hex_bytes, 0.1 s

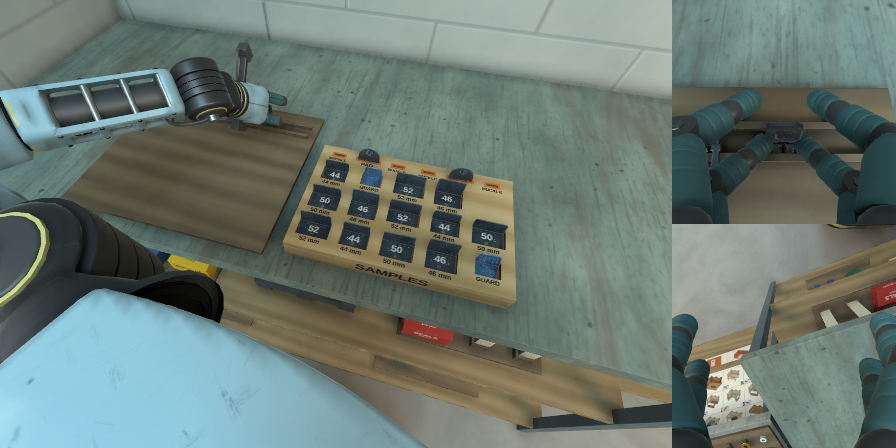R 465 279 -62, 0 100 0, -81 0 59, 112, tips 19 -66 131, 19 66 131, -19 66 131, -19 -66 131. L -143 414 566, 21 66 72, 96 0 -28, 29, tips 19 23 131, 19 -23 131, -19 -15 131, -19 15 132. Base. Head 36 56. Camera 465, 0 83 56, 100 0 0

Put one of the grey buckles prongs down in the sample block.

8008008008008008000008008008008008008008008008008008008007FD7FE7FB8017F0802BC7800800800800800800800800800800800800800800800800800
